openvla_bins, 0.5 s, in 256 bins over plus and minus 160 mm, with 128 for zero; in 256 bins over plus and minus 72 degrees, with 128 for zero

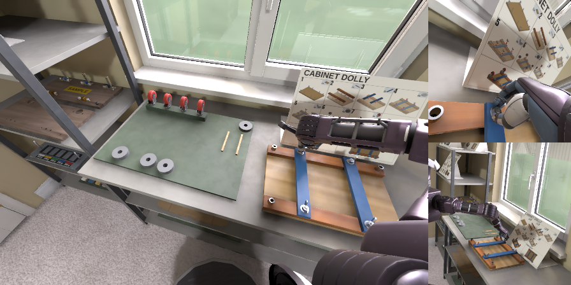R 321 23 638, 0 65 76, 76 -50 42, 13, tips 5 27 104, 19 50 104, 7 55 106, -8 34 50, -18 33 45. Base. Head -15 49. Camera 562, 0 -66 -75

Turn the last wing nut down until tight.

127 128 129 128 140 144 0 127 125 129 128 130 129 128 130 129 128 129 129 128 129 128 128 128 128 128 128
